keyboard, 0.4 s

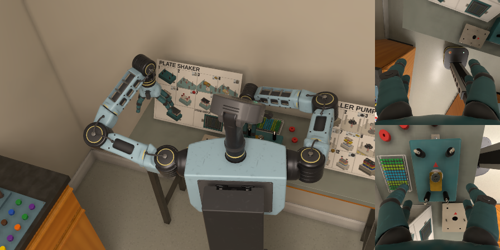R 101 1517 1278, 6 100 -2, -40 1 -92, 108, tips 19 -62 131, 19 62 132, -19 62 132, -19 -62 132. L -293 1293 1254, 0 100 0, 99 0 -12, 112, tips 19 66 131, 19 -66 131, -19 -66 131, -19 66 131. Base. Camera 1638, -9 75 66, 99 12 0

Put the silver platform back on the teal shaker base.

R> a80 f12 s1 j2 z4
